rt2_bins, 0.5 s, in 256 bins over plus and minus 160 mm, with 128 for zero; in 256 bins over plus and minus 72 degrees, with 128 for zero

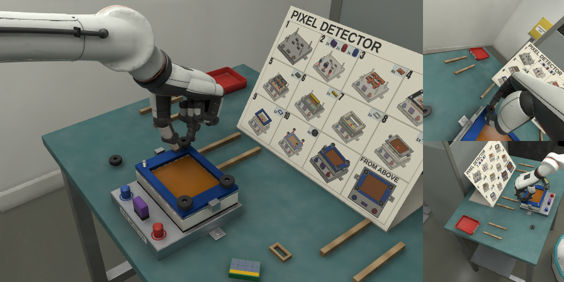R 577 -11 97, 0 -2 -100, 100 1 0, 10, tips 22 45 176, 22 87 178, 9 64 89, -15 61 79, -31 59 72. Base. Camera 68 -517 611, 61 52 -59, 64 -77 -2

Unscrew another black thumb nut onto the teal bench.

0 128 128 128 128 127 176 255 128 128 128 128 128 128 128 128 128 128 128 128 128 128 128 128 128 128
